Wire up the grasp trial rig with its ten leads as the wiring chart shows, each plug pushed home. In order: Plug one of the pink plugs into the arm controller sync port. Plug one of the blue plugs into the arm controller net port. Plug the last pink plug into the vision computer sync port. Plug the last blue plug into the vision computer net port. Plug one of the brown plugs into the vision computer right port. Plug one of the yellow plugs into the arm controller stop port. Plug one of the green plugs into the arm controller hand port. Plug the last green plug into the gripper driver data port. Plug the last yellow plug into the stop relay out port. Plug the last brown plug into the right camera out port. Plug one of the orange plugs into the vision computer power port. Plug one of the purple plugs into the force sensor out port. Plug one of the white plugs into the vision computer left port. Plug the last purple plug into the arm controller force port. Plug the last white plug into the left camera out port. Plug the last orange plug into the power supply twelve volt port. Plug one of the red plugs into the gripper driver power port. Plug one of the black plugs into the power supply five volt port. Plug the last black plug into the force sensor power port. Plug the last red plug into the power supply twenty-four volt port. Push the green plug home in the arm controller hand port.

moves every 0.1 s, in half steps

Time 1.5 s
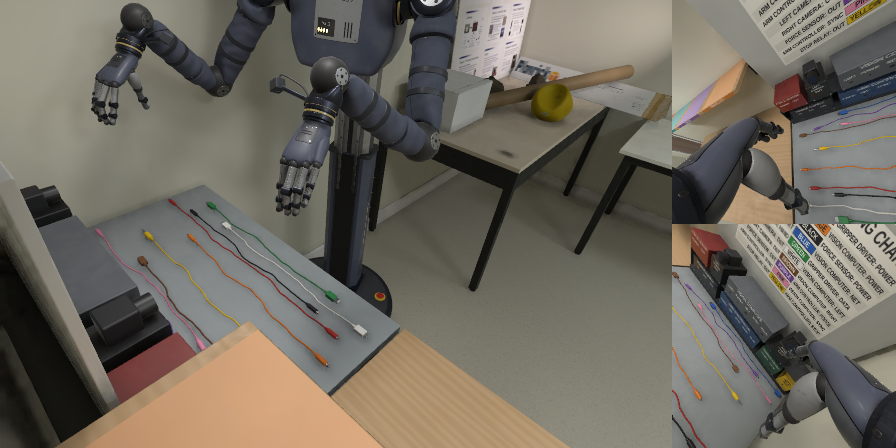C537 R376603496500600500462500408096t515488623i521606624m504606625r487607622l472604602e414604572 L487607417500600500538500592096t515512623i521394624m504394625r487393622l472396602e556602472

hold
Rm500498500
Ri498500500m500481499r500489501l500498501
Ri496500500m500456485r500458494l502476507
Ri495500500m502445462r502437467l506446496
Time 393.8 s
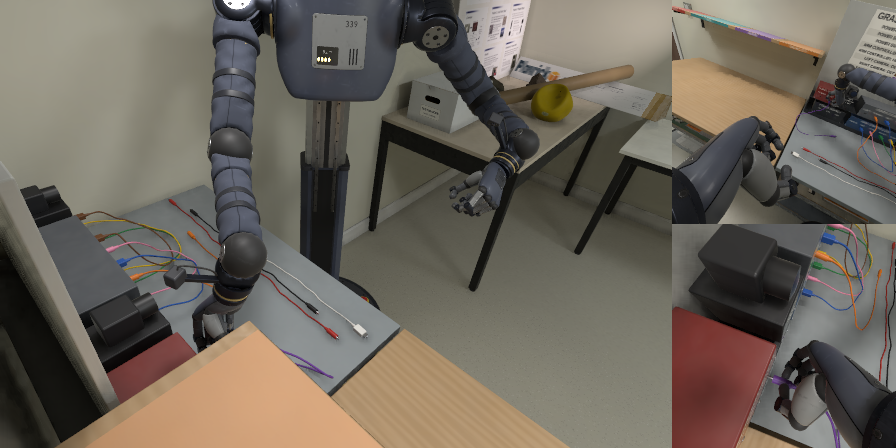C537 R452660358505582443439548563000t516535606i519557608m507544566r490542558l478541553e449600445 L573625442424565506508501600013t517473607i517433608m506456574r490460566l479461560e615598543

R500500500m500501498r500501498l500501498
hold
Rm500501499
hold
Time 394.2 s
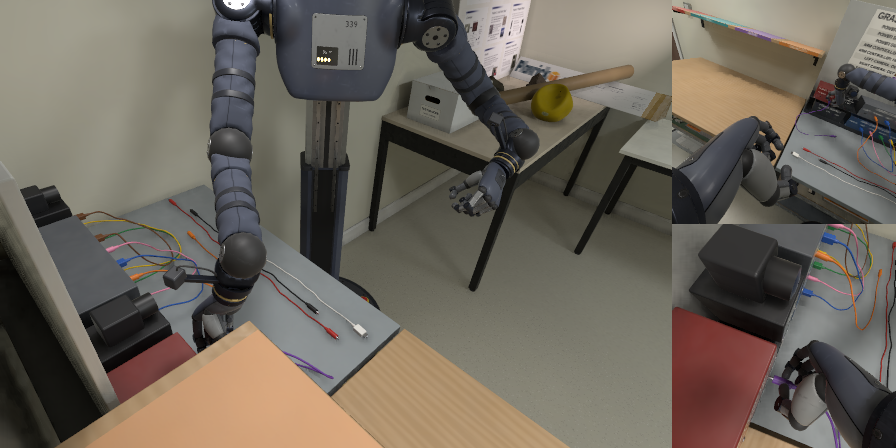C537 R452660358505582443439548563001t516535606i519557608m507545564r490543557l478542551e449601446 L572625442424565506508500600013t517473607i517433608m506456574r490460566l479461560e615598542

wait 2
Rm500500499r500500499
Rt502506497i501493496
Ri501494496
hold
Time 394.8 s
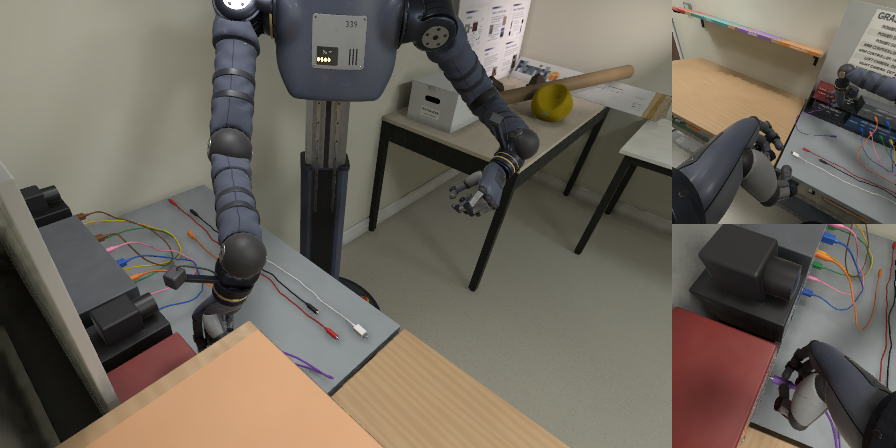C537 R452660358505582443439548563001t517535606i518557608m507545563r490543556l478542551e449600446 L572625442424565506508500600013t517473607i517433608m506456574r490460566l479461560e615598542

R499500498
Ri501494497
Ri501493497
R496498499t502508496i502492496
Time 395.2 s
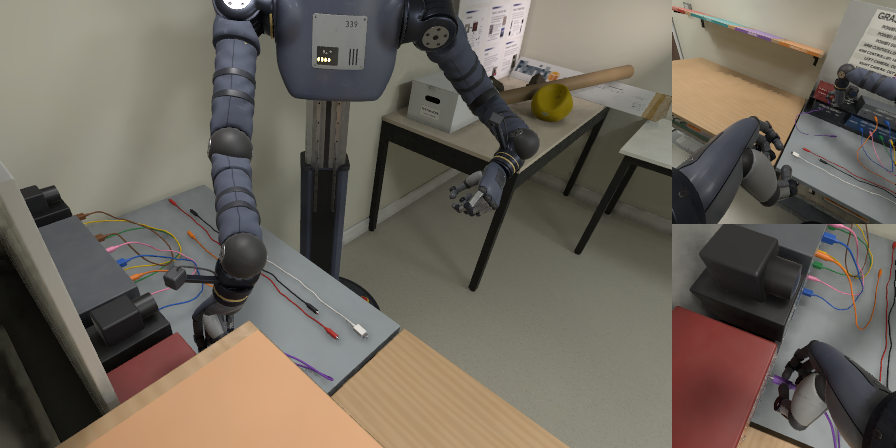C537 R452660357505582443439548563001t517535606i518557608m507545563r490543556l478542551e449600445 L573625442424565506508500600013t517473607i517433608m506456574r490460566l479461560e615598543

Rt501507497i501493497
R497500497t502508496i502492495
R497500497t502510495i501491494
R497500497t503511494i502490493
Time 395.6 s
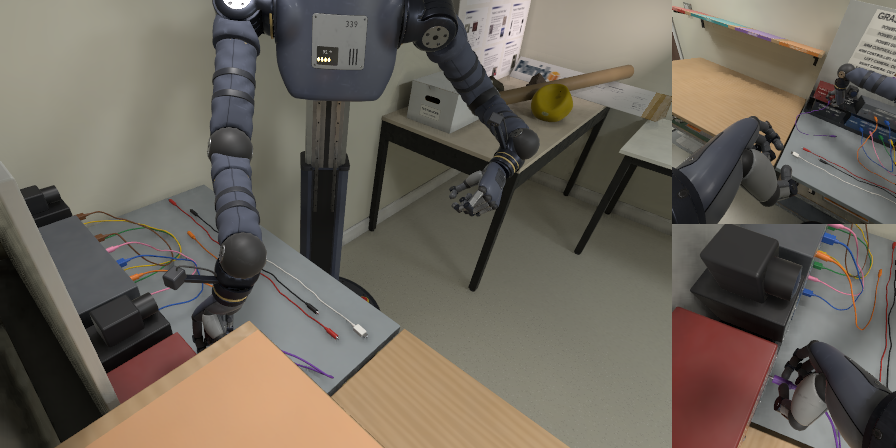C537 R452659357505582443439548563001t517535606i519556608m507545563r490543556l478542551e449600445 L572625442424565506508501600013t517473607i517433608m506456574r490460566l479461560e615598543

R497500497t502513493i502489493
R497500497t503514492i503488492
hold
R496500499
